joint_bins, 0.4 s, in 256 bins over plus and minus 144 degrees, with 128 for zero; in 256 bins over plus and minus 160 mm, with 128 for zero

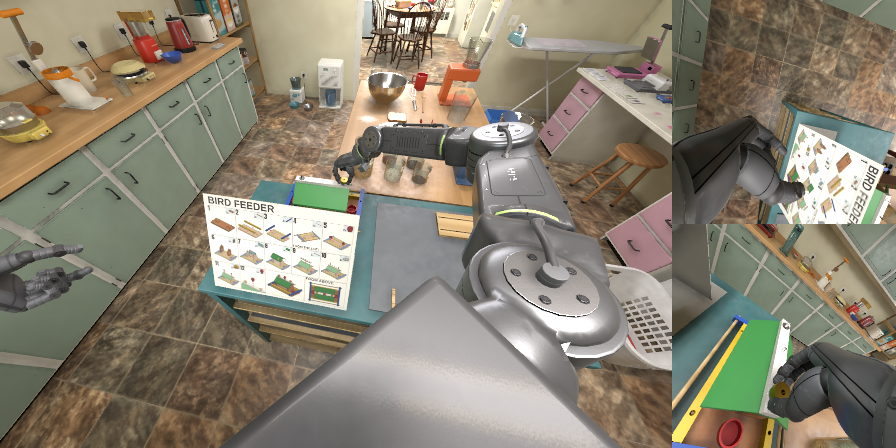R joints 80 64 -100 73 109 -36 -30, 583 -404 171, -1 -1 -100, 89 46 -1, 17, tips 12 23 105, 20 51 105, 5 54 106, -8 34 53, -18 33 48. L joints 117 66 -118 108 117 -59 135, 504 202 356, 22 -89 -40, 2 -41 91, 25, tips 13 -13 105, 13 -66 106, 6 -37 62, -8 -34 56, -18 -33 50. Torso joints 881. Base. Head -35 52. Camera 115 -43 685, 50 -35 -79, -57 -82 0

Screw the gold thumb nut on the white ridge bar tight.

134 127 120 138 90 122 191 4 128 131 127 128 127 128 128 126 127 128 128 126 128 128 126 128 128 128 128 128 128 128 80 128 128 128 128 128 128 128 128 128 128 128 128 128 128 128 126 128 128 128 128 128
